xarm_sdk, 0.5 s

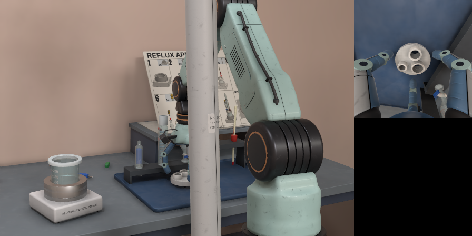R 490 -65 927, 0 0 -100, 97 -24 0, 93, tips 0 -55 147, 47 27 147, -47 27 147. Base. Camera -776 640 1403, 86 -46 -21, -46 -89 3
arm.set_servo_cartesian([490.4, -65.4, 927.0, -179.9, 0.2, 76.2])
arm.set_gripper_position(556)
arm.move_thumb(0.0, -55.4, 146.7)
arm.move_index(46.7, 26.9, 146.7)
arm.move_middle(-46.8, 27.1, 146.9)
base.move(0.0, 0.0, 0.0)

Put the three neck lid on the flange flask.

arm.set_servo_cartesian([489.7, -64.5, 914.2, -179.9, -0.2, 76.2])
arm.set_gripper_position(586)
arm.move_thumb(0.0, -57.3, 146.8)
arm.move_index(49.5, 28.7, 146.7)
arm.move_middle(-49.2, 28.1, 146.9)
base.move(0.0, 0.1, 0.0)
